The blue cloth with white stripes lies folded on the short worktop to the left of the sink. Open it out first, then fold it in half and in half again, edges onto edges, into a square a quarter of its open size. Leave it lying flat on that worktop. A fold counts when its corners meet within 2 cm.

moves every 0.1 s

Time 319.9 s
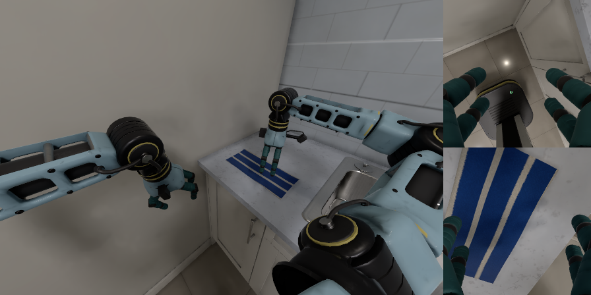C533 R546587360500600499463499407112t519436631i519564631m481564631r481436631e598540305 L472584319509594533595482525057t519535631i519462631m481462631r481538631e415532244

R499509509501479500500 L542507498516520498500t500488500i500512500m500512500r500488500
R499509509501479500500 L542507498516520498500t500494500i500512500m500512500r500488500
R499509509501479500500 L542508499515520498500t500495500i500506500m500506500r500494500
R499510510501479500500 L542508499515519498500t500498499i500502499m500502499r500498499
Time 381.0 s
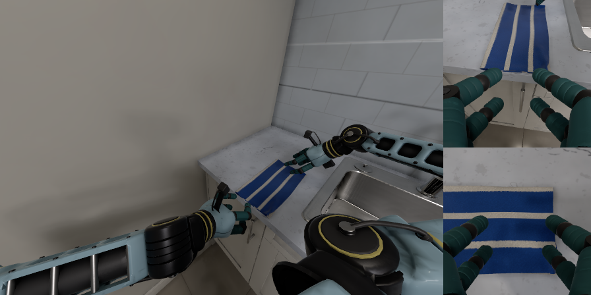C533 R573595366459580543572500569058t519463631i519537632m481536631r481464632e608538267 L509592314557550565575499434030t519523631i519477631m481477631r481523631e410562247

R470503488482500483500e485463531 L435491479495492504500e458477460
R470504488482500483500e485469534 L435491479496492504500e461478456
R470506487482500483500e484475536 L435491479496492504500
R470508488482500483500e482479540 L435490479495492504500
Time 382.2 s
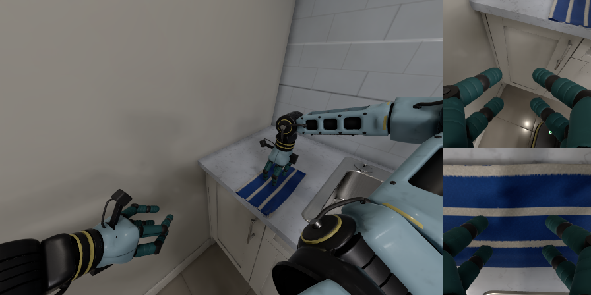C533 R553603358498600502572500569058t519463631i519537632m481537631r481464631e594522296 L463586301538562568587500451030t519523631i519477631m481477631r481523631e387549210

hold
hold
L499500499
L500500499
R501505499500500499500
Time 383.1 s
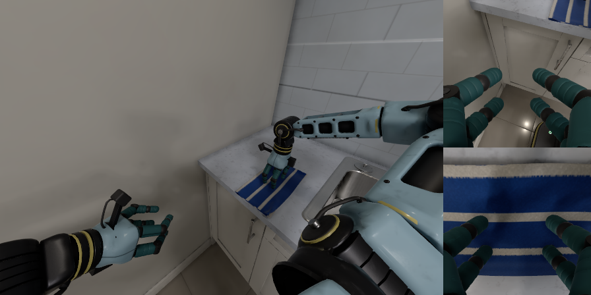C533 R553608358500600500572500569058t519463631i519537632m481537631r481464631e594524300 L463586301538562568587500451030t519523631i519477631m481477631r481523631e387549210

hold
hold
hold
R500500499r500499499
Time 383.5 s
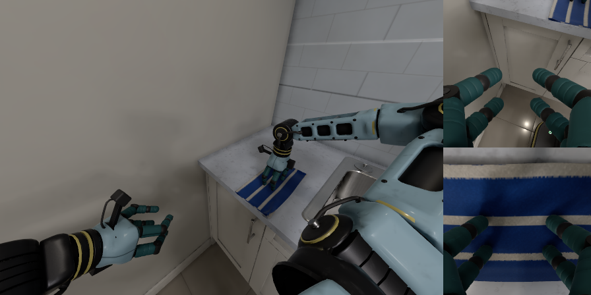C533 R553609358500600500572500570058t519463631i519537631m481537631r481464631e594524300 L463586301538562568587500451030t519523631i519477631m481477631r481523631e387549210

Ri500500499
hold
hold
R500500499
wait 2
R500501499
Rt500505500i500495500m500495500r500505500
hold
Rt500505500i500495500m500495500r500505500
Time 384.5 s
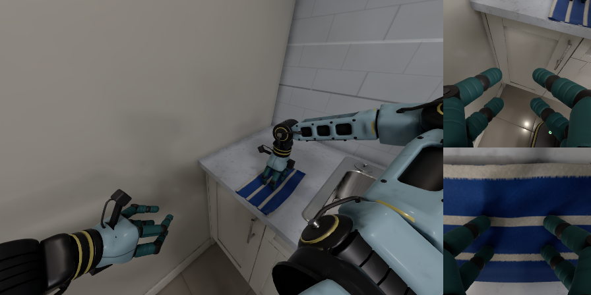C533 R553610358500600500572500570051t519466631i519534631m481534631r481466631e594525301 L463586301538562568587500451030t519523631i519477631m481477631r481523631e387549210

Rt500505500i500495500m500495500r500505500
Rt500505500i500495500m500495500
Rt500505500i500495500m500495500r500505500
Rt500505500i500496500m500495500
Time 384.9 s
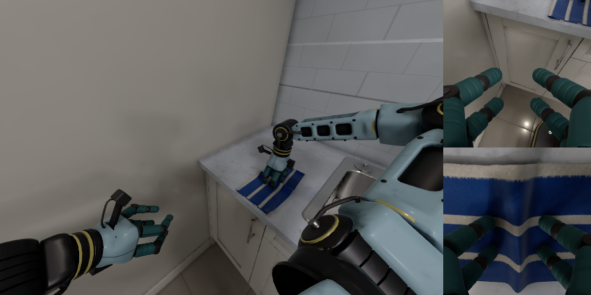C533 R553610358500600500572500570042t519471631i519529631m481529631r481471631e594525301 L463586301539562568587500451030t519523631i519477631m481477631r481523631e387549210

Rt500505500i500496500m500495500r500504500
Rt500505500i500496500m500495500r500504500
Rt500505500i500496500m500495500r500504500
Rt500505500i500496500m500495500r500504500
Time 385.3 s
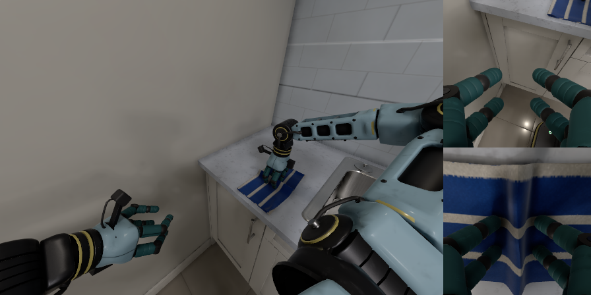C533 R553609358500600500572500570032t519477631i519525631m481525631r481475631e594525301 L463586301539562568587500451030t519523631i519477631m481477631r481523631e387549210

Rt500505500i500496500m500495500r500504500
Rt500505500i500496500m500495500r500504500
Rt500505500i500501500m500495500r500504500
Rt500504500m500495500r500504500
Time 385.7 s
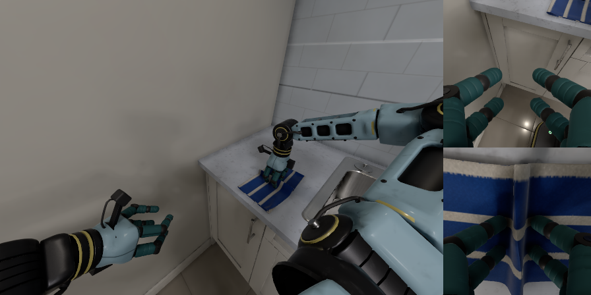C533 R553609358500600500572500570023t519483631i519522631m481520631r481480631e594525301 L463586301539562568587500451030t519523631i519477631m481477631r481523631e387549210

Rt500504500m500495500r500504500
Rt500504500m500495500r500499500
Rt500504500m500495500
Rt500504500m500495500
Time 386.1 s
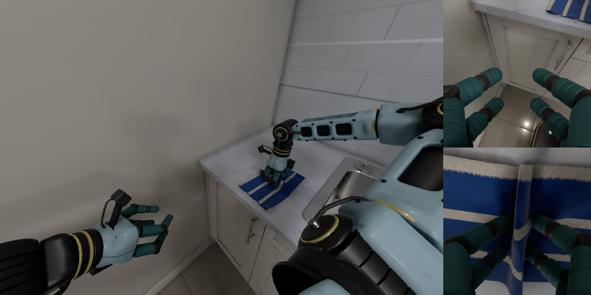C533 R553609358500600500572500570020t519487631i519523631m481514631r481481630e594525301 L463586301538562568587500451030t519523631i519477631m481477631r481523631e387549210

Rt500504500m500496500
Rt500504500m500496500
Rt500504500m500496500
Rt500504500m500496500
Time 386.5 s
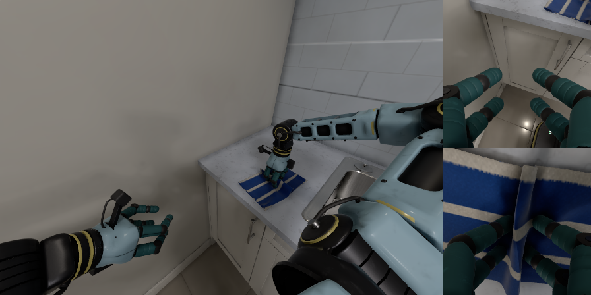C533 R553609358500600500572500570015t519492631i519523631m481510631r481480630e594525301 L463586301538562568587500451030t519523631i519477631m481477631r481523631e387549210

Rt500504500m500496500
Rt500504500m500496500
Rt500504500m500496500
Rt500504500m500501500
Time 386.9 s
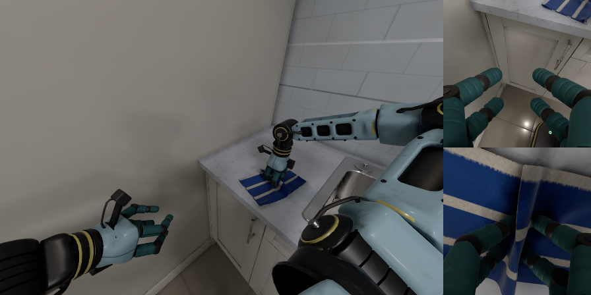C533 R553610358500600500572500570010t519497631i519523631m481506631r481480630e594525301 L463586301538562568587500451030t519523631i519477631m481477631r481523631e387549210

Rt500499500i500499500m500499500
Rt500502499i500494499m500494498r500506499
Rt500505497i500488497m500489495r500511497
Rt500506497m500490495r500511497
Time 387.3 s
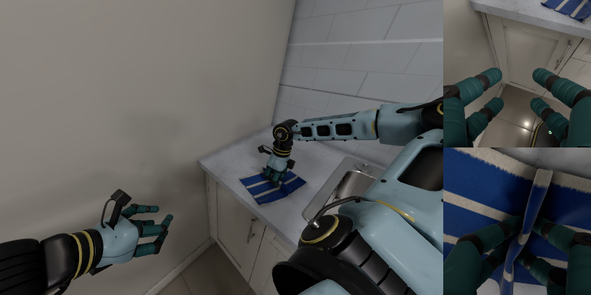C533 R553610358500600500572500570002t519500629i519517629m481502629r481484630e594525301 L463586301538562568587500451030t519523631i519477631m481477631r481523631e387549210

Ri500492498
Rm500493497
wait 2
R500495499t500504498
R500489499
R500480499
R500474498
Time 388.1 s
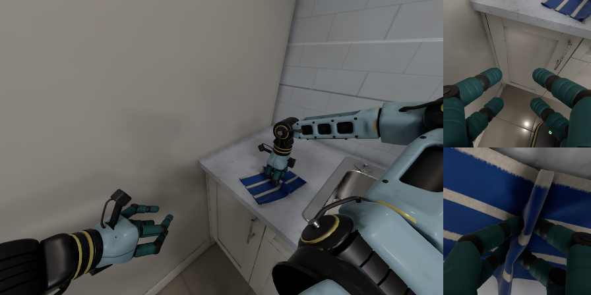C533 R553607358500600500572500570001t518500629i519517630m481502629r481485630e594524299 L463586301538562568587500451030t519523631i519477631m481477631r481523631e387549209

R500479498m500492496
R500487498
hold
hold
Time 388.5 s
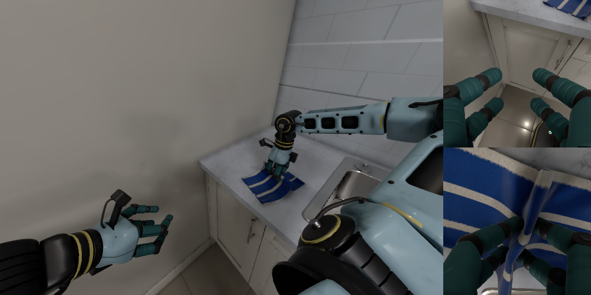C533 R553602358500600500572500570001t518500629i519517630m481502629r481485630e594523298 L463586301538562568587500451030t519523631i519477631m481477631r481523631e387549210

hold
hold
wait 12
R501483501
R503466504500499500500
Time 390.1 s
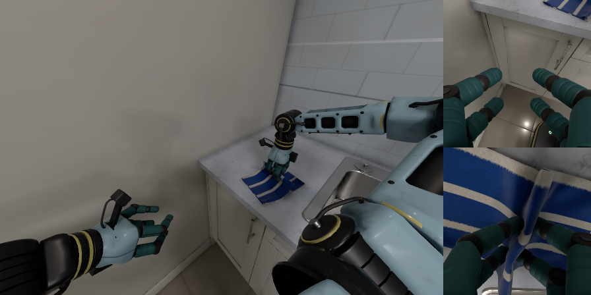C533 R553601358500600500572500570001t518500629i519517630m481502629r481485630e594523298 L463586301538562568587500451030t519523631i519477631m481477631r481523631e387549210

R507451510500498500500
R511447516500496500500
R516449525500493500500
R521453533500491500500
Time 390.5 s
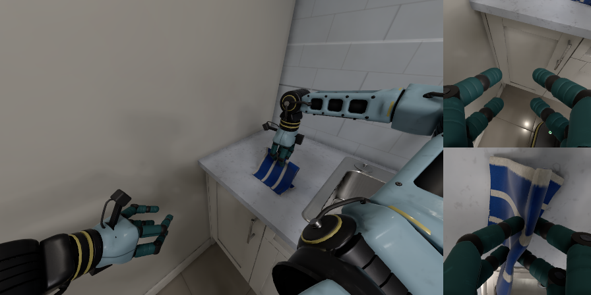C533 R556585363500600500569500572001t518500629i519517630m481502629r481485630e594522297 L463586301538562568587500451030t519523631i519477631m481477631r481523631e387549210

R525460539500490500500
R526468542500490499500e487505527
R525479539500490499500
R522487534501491499500
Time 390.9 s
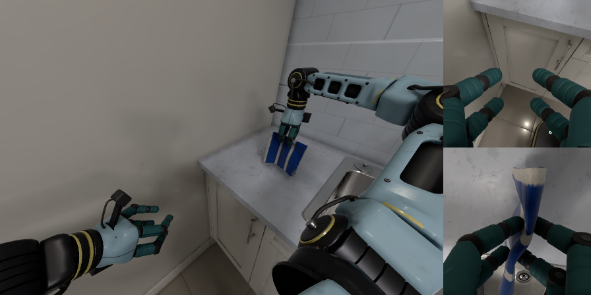C533 R564573377500600499560501580001t518500629i519517630m481502629r481485630e590524305 L463586301538562568587500451030t519523631i519477631m481477631r481523631e387549209

R515494522
hold
hold
R501499499
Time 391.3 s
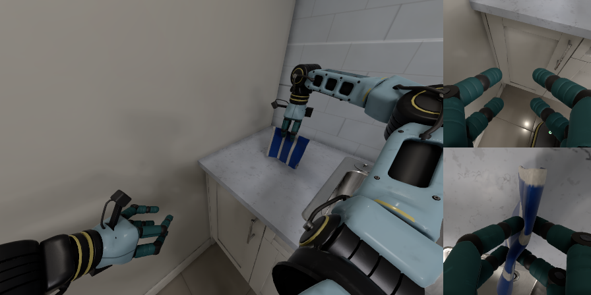C533 R568572382500600500556500583001t518500629i519517630m481502629r481485630e588525309 L463586300538562568587500451030t519523631i519477631m481477631r481523631e386549209

hold
hold
hold
hold
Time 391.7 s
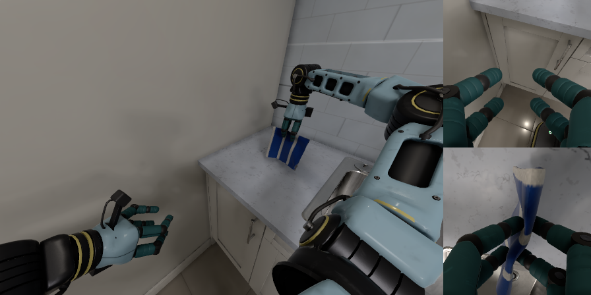C533 R568572383500600500556500583001t518500629i519517630m481502629r481485630e588525309 L463586300538562568587500451030t519523631i519477631m481477631r481523631e387549209

hold
hold
hold
hold
